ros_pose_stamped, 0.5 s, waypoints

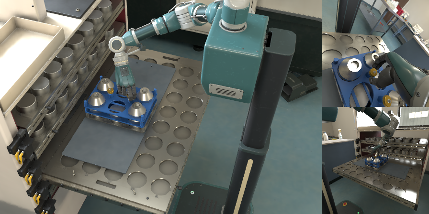R 454 -154 144, -3 5 -100, -56 83 6, 30, tips 15 24 125, 23 69 125, 7 69 125, -10 41 65, -22 40 59. Base. Camera -23 999 1394, 19 -66 -73, -96 -29 1
pose: {position: {x: 0.4535, y: -0.1536, z: 0.1440}, orientation: {x: 0.292, y: -0.956, z: -0.028, w: 0.010}}
gripper: {position: 0.0300}
thumb: {thumb_x: 0.0147, thumb_y: 0.0242, thumb_z: 0.1246}
index: {index_x: 0.0233, index_y: 0.0693, index_z: 0.1252}
middle: {middle_x: 0.0066, middle_y: 0.0692, middle_z: 0.1253}
ring: {ring_x: -0.0101, ring_y: 0.0408, ring_z: 0.0655}
little: {little_x: -0.0216, little_y: 0.0395, little_z: 0.0593}
base: {forward: 0.0000, left: 0.0000, turn_left: 0.000}

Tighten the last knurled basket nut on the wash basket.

pose: {position: {x: 0.4536, y: -0.1538, z: 0.1440}, orientation: {x: 0.195, y: -0.980, z: -0.026, w: 0.008}}
gripper: {position: 0.0080}
thumb: {thumb_x: 0.0157, thumb_y: 0.0355, thumb_z: 0.1223}
index: {index_x: 0.0234, index_y: 0.0641, index_z: 0.1248}
middle: {middle_x: 0.0061, middle_y: 0.0628, middle_z: 0.1240}
ring: {ring_x: -0.0102, ring_y: 0.0407, ring_z: 0.0656}
little: {little_x: -0.0213, little_y: 0.0395, little_z: 0.0587}
base: {forward: -0.0001, left: -0.0002, turn_left: 0.000}
